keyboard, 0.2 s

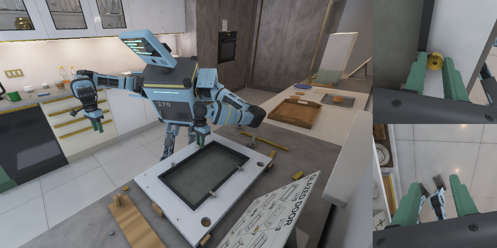R -521 447 816, 0 100 0, -85 0 53, 40. L 50 541 774, 0 100 -1, -66 0 75, 22. Base. Camera 610, -2 47 88, 100 5 0

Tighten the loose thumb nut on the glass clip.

L> e3 x3
